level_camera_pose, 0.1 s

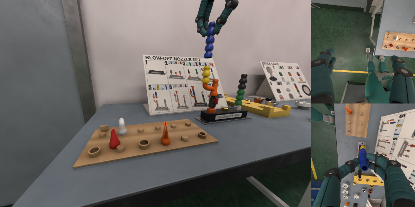R 165 -130 349, -2 100 3, -41 -4 91, 13, tips 0 -16 145, 12 15 146, -12 15 146. L -335 -174 192, 0 100 0, 96 0 27, 126, tips 0 75 145, 12 -74 147, -12 -74 147. Base. Head -16 15. Camera 164, 0 26 97, 100 0 0
R541467337498600503459496591013t500500500i500500500m500500500 L416457298500600500596500527126t500500500i500500500m500500500 B500500500 E500500

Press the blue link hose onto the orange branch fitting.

R550470340498600504462496593000t500524487i500482492m500480491 L416456298
